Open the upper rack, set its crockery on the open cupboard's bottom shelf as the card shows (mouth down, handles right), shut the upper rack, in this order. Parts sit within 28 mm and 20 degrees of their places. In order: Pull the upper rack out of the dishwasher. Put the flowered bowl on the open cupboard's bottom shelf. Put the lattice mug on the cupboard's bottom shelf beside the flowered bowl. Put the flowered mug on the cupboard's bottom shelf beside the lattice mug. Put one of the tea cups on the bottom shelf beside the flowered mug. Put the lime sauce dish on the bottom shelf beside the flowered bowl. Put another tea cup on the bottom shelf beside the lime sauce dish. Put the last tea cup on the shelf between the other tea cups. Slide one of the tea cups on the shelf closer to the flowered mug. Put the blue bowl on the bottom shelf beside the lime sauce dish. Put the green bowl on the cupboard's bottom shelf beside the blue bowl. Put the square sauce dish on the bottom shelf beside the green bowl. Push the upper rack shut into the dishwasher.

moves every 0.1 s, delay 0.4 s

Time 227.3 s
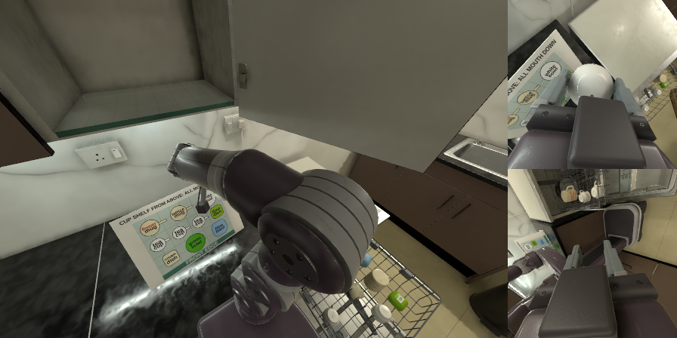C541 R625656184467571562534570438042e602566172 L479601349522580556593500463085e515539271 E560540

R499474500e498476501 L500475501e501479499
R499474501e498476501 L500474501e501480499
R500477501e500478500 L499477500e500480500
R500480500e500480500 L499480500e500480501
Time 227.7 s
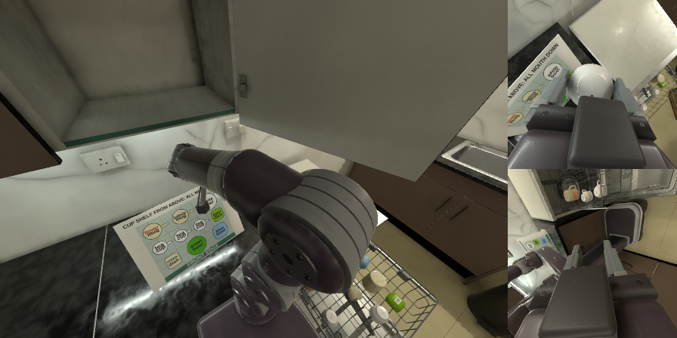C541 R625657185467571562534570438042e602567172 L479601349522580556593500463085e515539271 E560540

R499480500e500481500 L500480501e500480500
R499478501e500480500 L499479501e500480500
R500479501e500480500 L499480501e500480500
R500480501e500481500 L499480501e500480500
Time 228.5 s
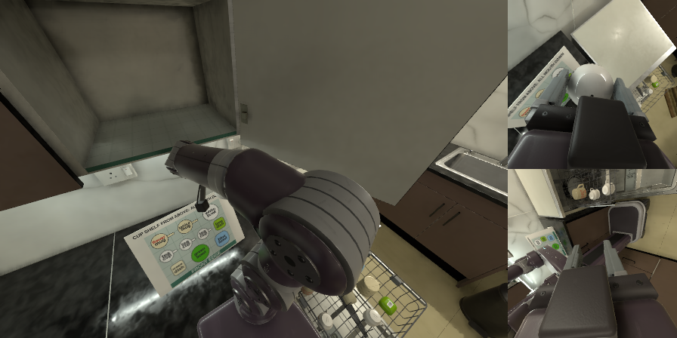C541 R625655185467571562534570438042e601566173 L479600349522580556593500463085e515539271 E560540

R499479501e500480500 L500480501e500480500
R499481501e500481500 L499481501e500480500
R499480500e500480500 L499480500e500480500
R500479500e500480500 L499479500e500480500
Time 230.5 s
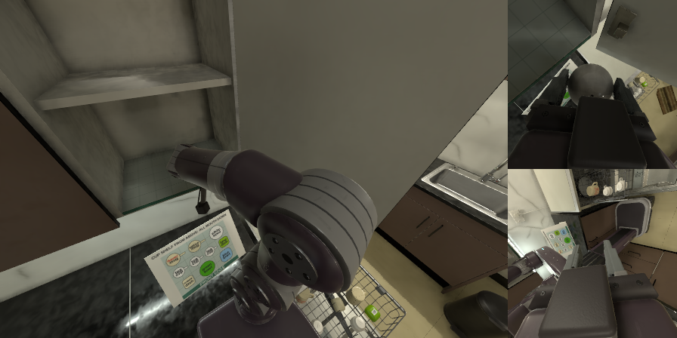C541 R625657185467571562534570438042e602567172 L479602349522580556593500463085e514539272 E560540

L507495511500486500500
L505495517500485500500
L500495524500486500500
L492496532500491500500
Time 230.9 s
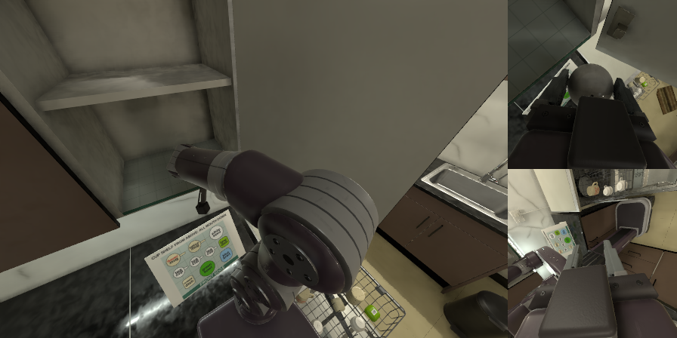C541 R625657184467571562534570438042e602567172 L480602350521580556594500465085e515539271 E560540

L484498537501496500500
L479500538
L477500538
L478500539
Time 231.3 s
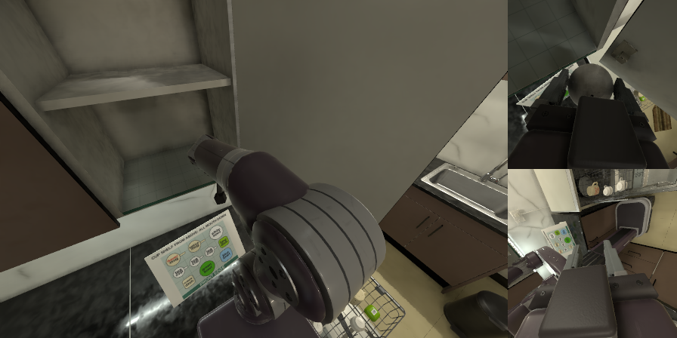C541 R625657185467571562534570438042e601567173 L481600359509580559599500485085e512539268 E560540

L480500539
L480500538
L479499537
L479500539
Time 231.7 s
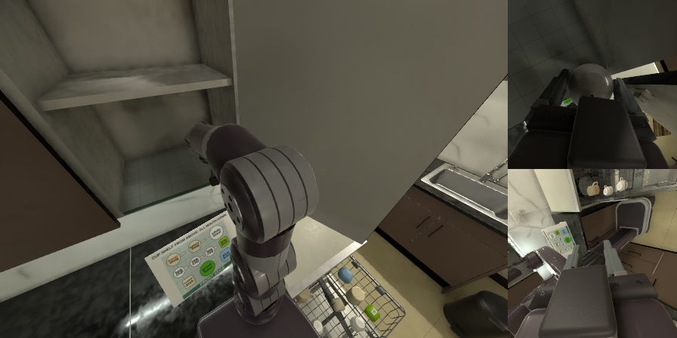C541 R625657185467571562534570438042e602567172 L473599375508580559599500487085e504537281 E560540

L479500538
L479500537
L480501537
L483500532
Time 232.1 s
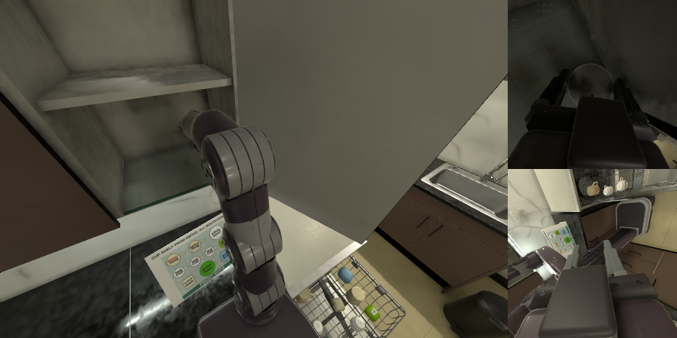C541 R625657184467571562534570438042e602567172 L464599391508580559599500487085e494539297 E560540

L486501526
L488501522
L490501519
L491502517
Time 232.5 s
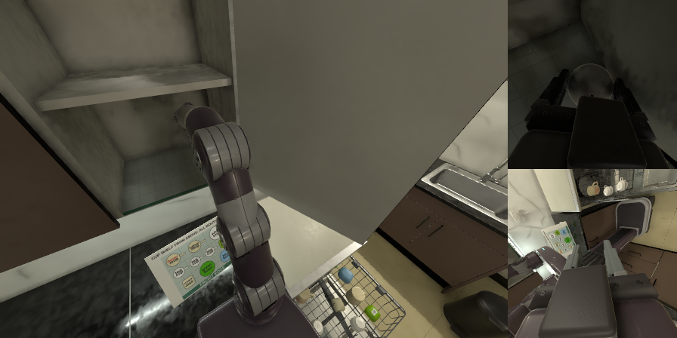C541 R625657184467571562534570438042e602567172 L455600406508580559599500487085e485544311 E560540

L492503514
L495504510
L498504505
L499503501
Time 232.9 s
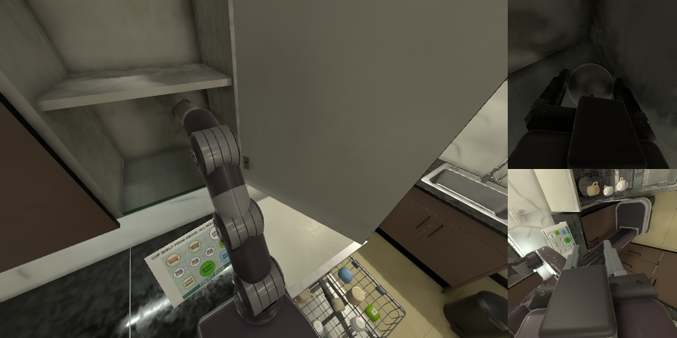C541 R625657184467571562534570438042e602567172 L450600416508580559599500487085e480551321 E560540

hold
hold
hold
hold
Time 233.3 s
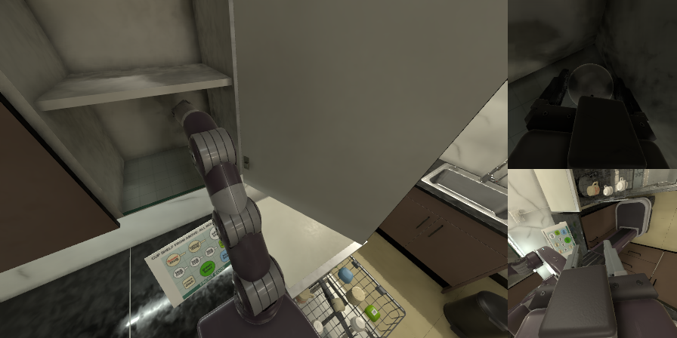C541 R625657184467571562535570438042e602567172 L448602420508580560599500487085e478554325 E560540

hold
L501498498
hold
L501498498
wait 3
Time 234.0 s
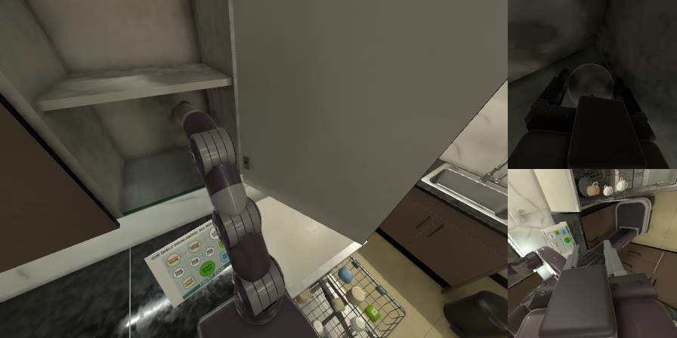C541 R625657184467571562534570438042e602567172 L448602419508580560599500487085e478554325 E560540

L501500500
L501502499
L502505499
R501500500 L502505500
L501499500
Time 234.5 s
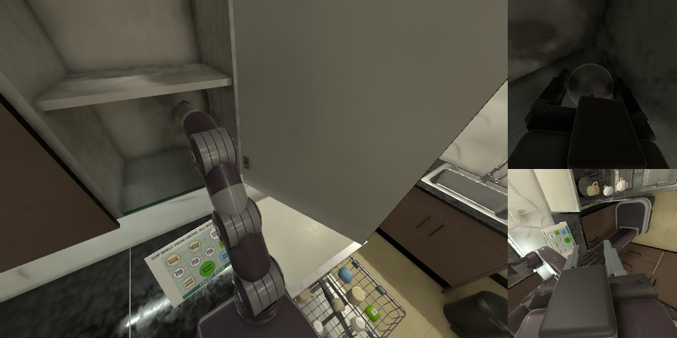C541 R625657184467571562534570438042e602567172 L448602419508580560599500487085e478554325 E560540

hold
hold
hold
hold
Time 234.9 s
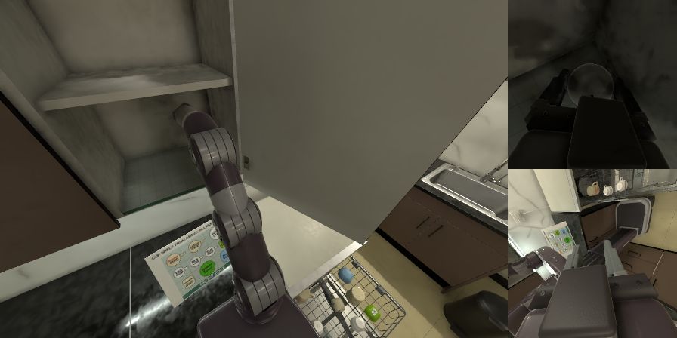C541 R625657184467571562535570438042e602567172 L449604419508580560599500487085e478554325 E560540

hold
L501499500500500500514
hold
hold
L505499500
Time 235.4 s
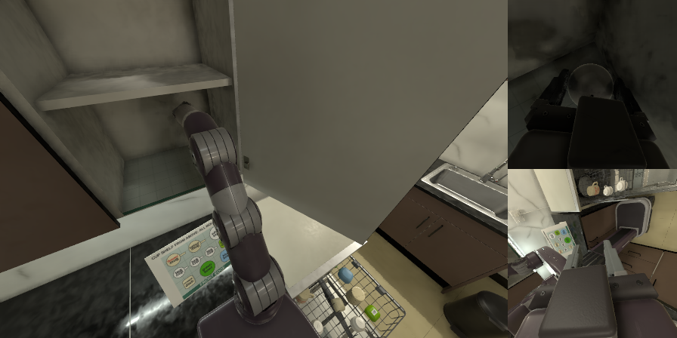C541 R625657184467571562535570438042e602567172 L448603419508580560599500487085e478554325 E560540

hold
hold
hold
L504498495
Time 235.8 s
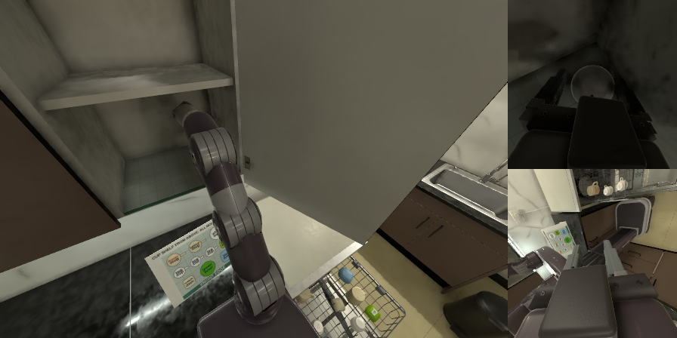C541 R625657184467571562535570438042e603567172 L448603419507580560599500487093e479554325 E560540

L504496490500500499500
L502494484
L499493481
L497493479
R498499499 L498494478
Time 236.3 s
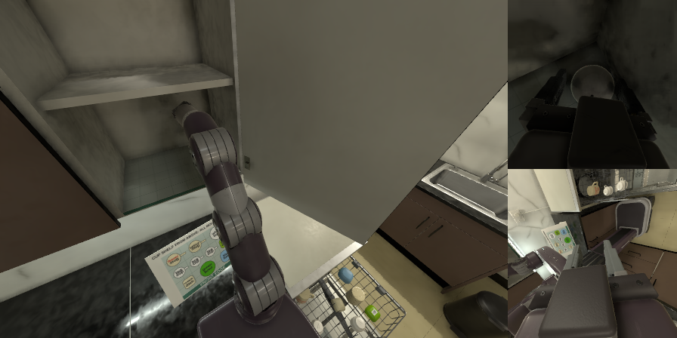C541 R625657184467571562535570438042e603567172 L448603418507580560599500488094e479553324 E560540

L503495475
L509496470
L516497465
L521498461
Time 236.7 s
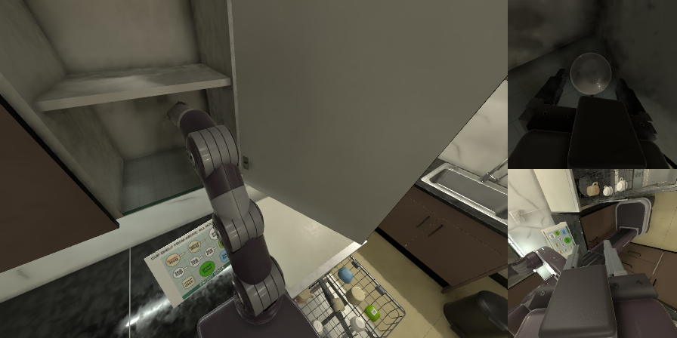C541 R625657184467571562534570438042e601567172 L447600411507580560599500488094e479549318 E560540

L523499460
L523499460
L522499460
L522500460
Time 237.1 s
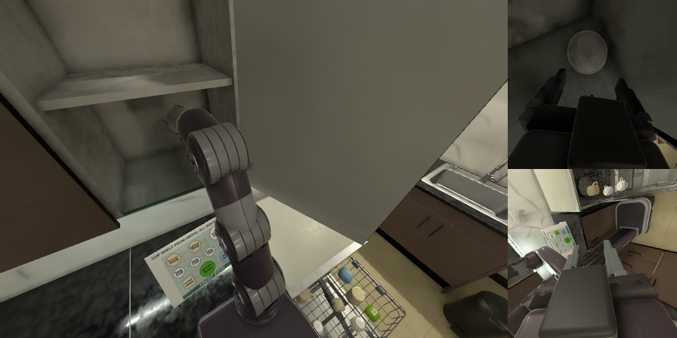C541 R625657184467571562535570438042e602566172 L452599398507579560599500488094e486543307 E560540

L521500460
L521500460
L522500461498502499500
L522500462498503499500
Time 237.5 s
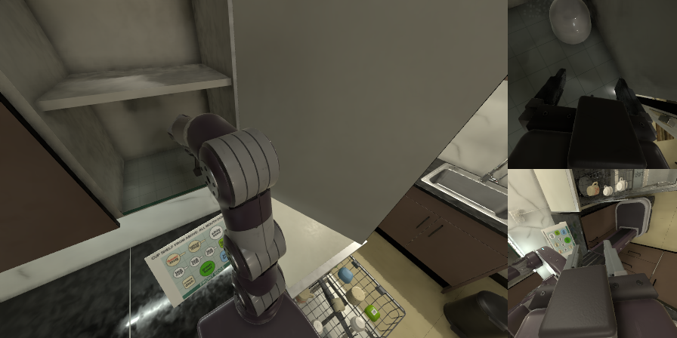C541 R625657184467571562534570438042e601567172 L461599380507579561599500488094e496538291 E560540

L519499468499508500500
L516500474499514500500
L512500483499516499500
L507500491499516499500
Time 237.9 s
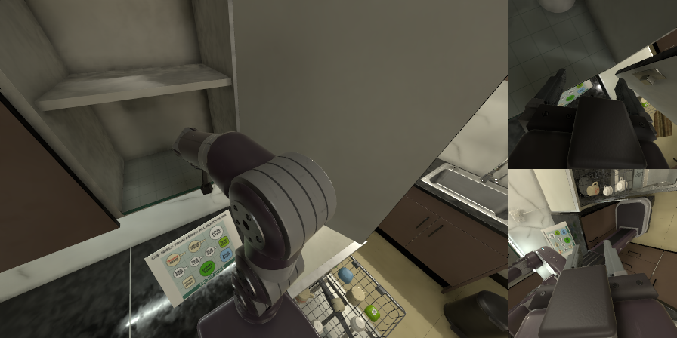C541 R625657185467571562534570438042e601567172 L471599363508579560599500487094e508538276 E560540

L502501497499510499500
L500501500
hold
hold
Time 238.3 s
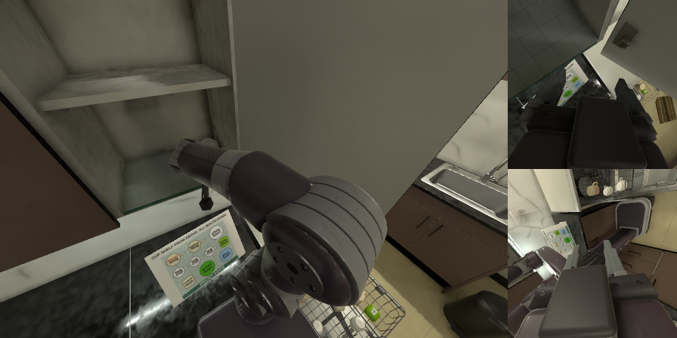C541 R625657185467571562534570438042e601567173 L478598351518579558596500471094e515540270 E560540

hold
hold
hold
L498501503
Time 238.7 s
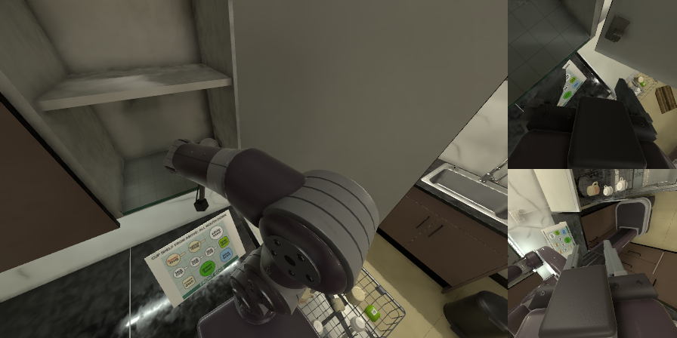C541 R625657184467571562534570438042e602567172 L479599349523580556593499462094e515539271 E560540

hold
hold
hold
L492498509501501500500
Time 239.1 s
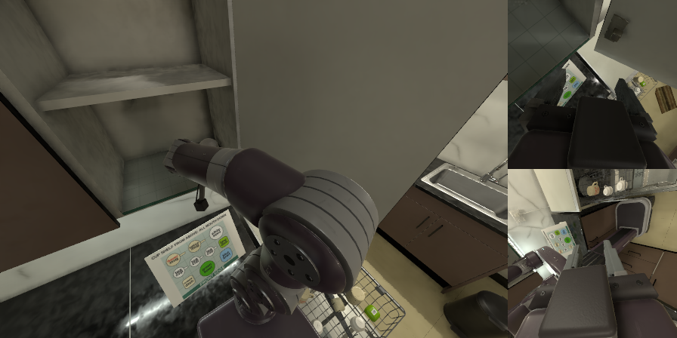C541 R625657185467571562534570438042e601567172 L479599349523580556593499462094e515539272 E560540

L485496519502502499500
L479496529503503498500
L474495535505504499500
L471494537506504498500
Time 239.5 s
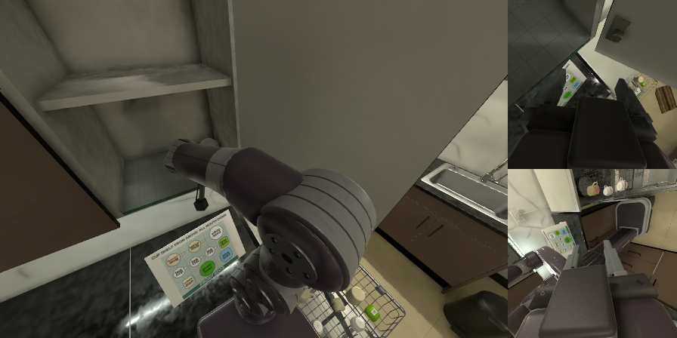C541 R625657184467571562534570438042e601567172 L479599350523580556593499462094e514539272 E560540

L472493537505503498500
L473493537505503499500
L475494536505502499500
L477496535504501499500
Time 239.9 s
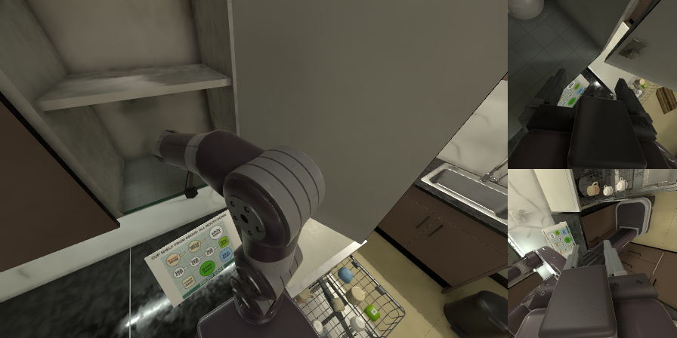C541 R625657185467571562534570438042e601567172 L471597361528577558591499458094e503537282 E560540

L480498534
L481499534
L482499534
L482499533
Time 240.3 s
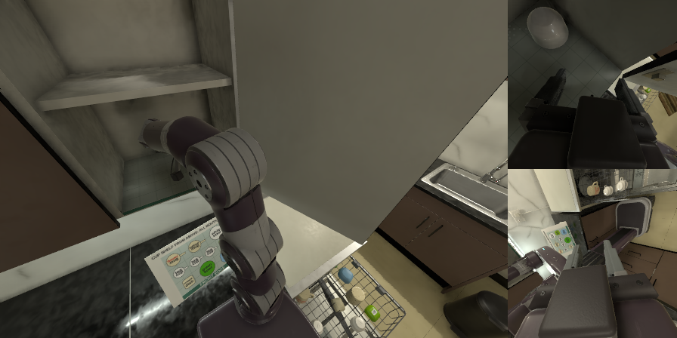C541 R625657184467571562534570438042e602567172 L459594377533572561588500453094e489539295 E560540

L483500531
L485500527
L489499520
L495499511
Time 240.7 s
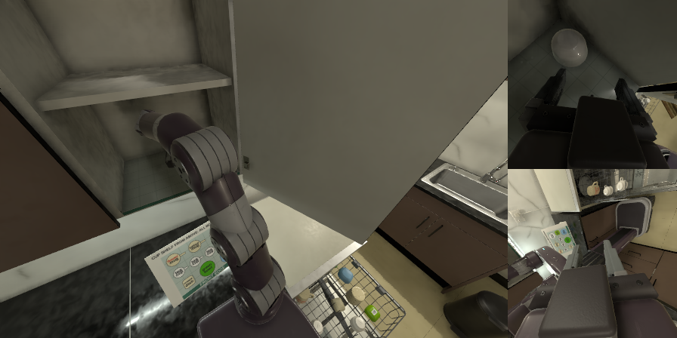C541 R625657184467571562534570438042e602567172 L451593392534572561588500452094e478545307 E560540

L499499503501500500500
hold
hold
hold
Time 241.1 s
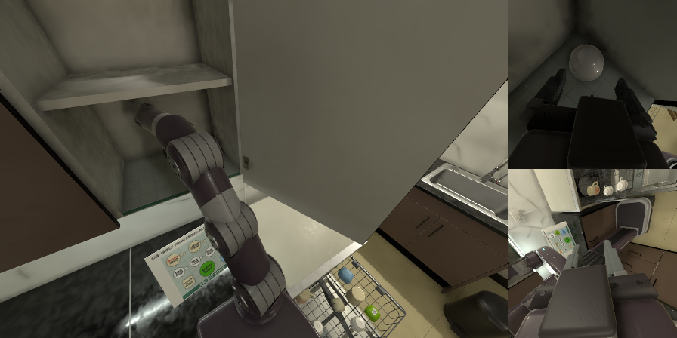C541 R625657184467571562534570438042e602567172 L444594403534572561588500452094e471552317 E560540

hold
L500499500
hold
L501499499
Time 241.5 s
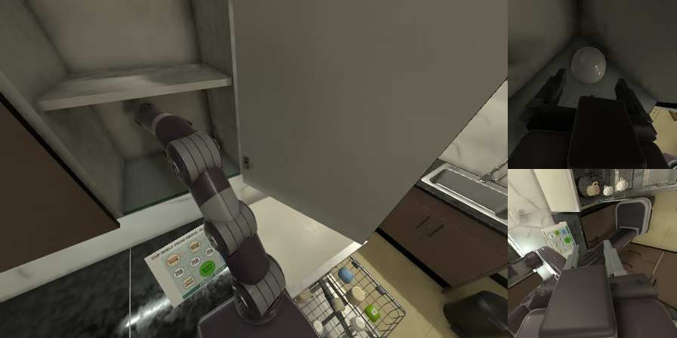C541 R625657184467571562534570438042e602567172 L444594404534571562588500452094e470553318 E560540

L501499499
hold
hold
L502502506
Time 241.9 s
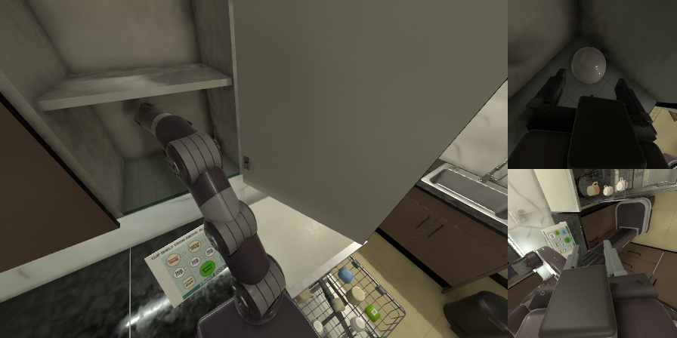C541 R625657184467571562535570438042e602567172 L444593404534571562588500452094e470553317 E560540

L505505512
L507508517
L508509520
L507510520
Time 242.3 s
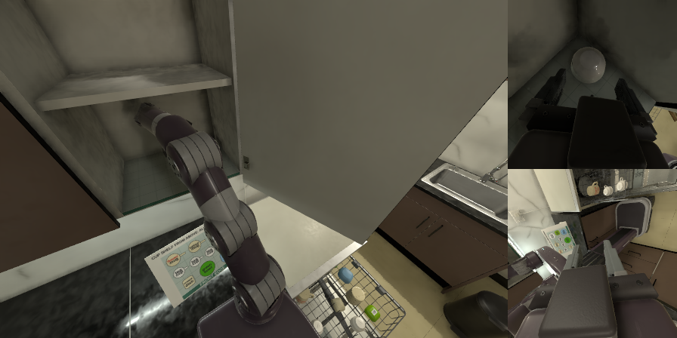C541 R625657184467571562534570438042e602567172 L444593404533571562588500452094e471552317 E560540

L507511518
L506512513501499500500
L504512508
L503510504
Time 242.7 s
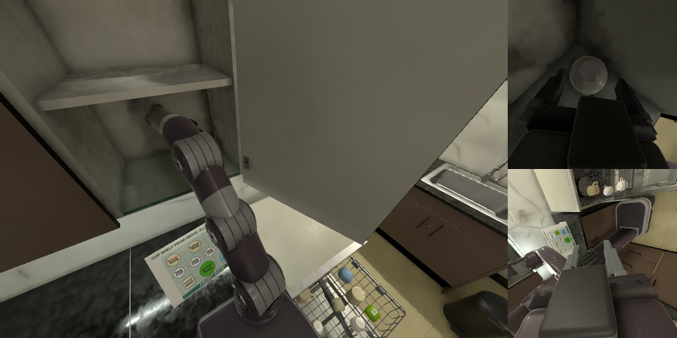C541 R625657184467571562534570438042e602567172 L447597412534571562588500452094e470555322 E560540

L502509502
L501505501
L500501500
hold
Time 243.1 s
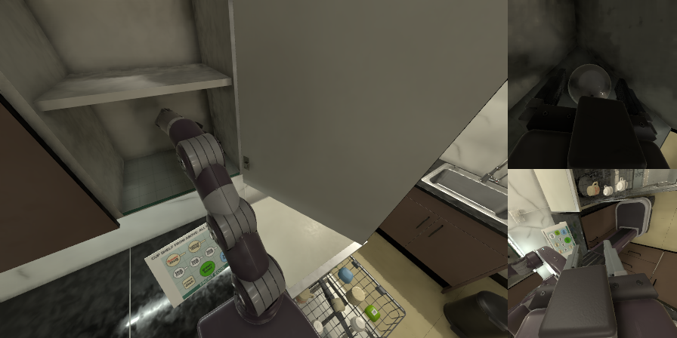C541 R625657184467571562534570438042e602567172 L449603417533571562588500453094e470558326 E560540

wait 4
L500499499
hold
hold
L501499499500501500496
L501500500
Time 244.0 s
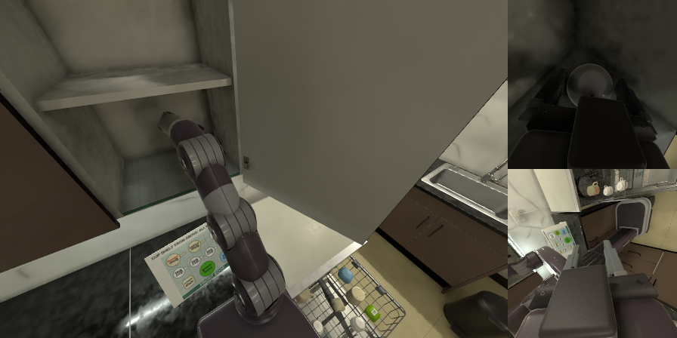C541 R625657184467571562534570438042e602567172 L450605418533571562588500453094e470558326 E560540

L500500500500500499496
hold
L500499499500500500496
hold
L500499500500500500496
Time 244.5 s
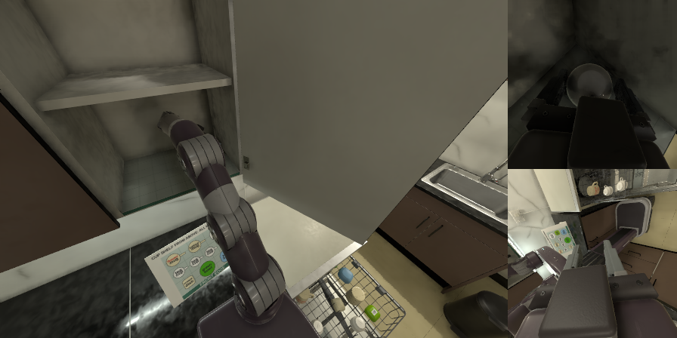C541 R625657184467571562534570438042e602567172 L450605418534571562588500452087e470559327 E560540

hold
hold
L500499499500500500505
hold
hold
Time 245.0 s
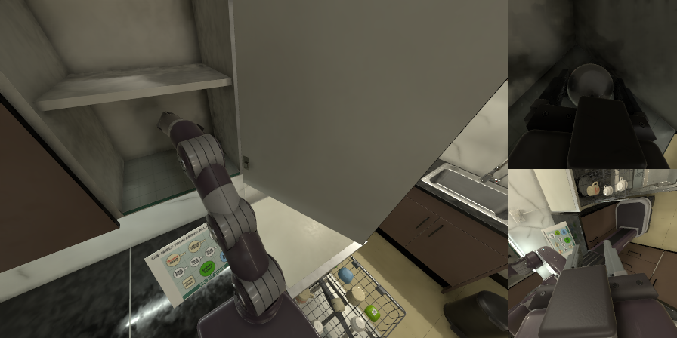C541 R625657184467571562534570438042e602567172 L450605418534571562588499452085e470559327 E560540

L500496499500499500500
L499493500500497500500
L495493501500493501500
L492494502500487501500
L489496503500482501500
L487498503500479501500
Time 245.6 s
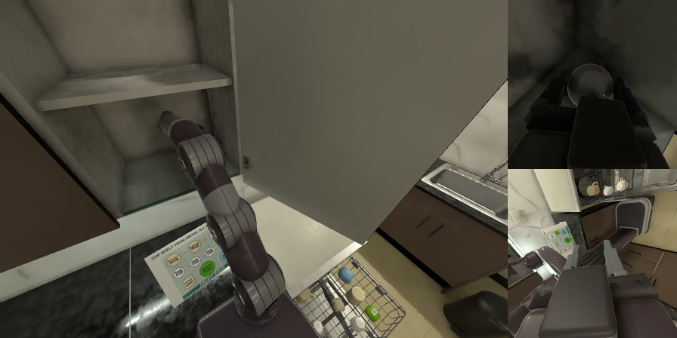C541 R625657184467571562535570438042e602567172 L450604418533571562588499453085e470559327 E560540

L490501502500484501500
L494501501501490500500
L497500500501495500500
L499500500
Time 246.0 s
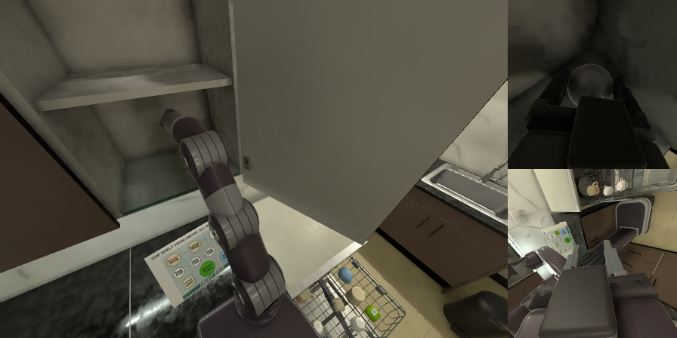C541 R625657184467571562535570438042e602567172 L445602420518571568597500474085e473556324 E560540

hold
hold
hold
L500502499499500500500
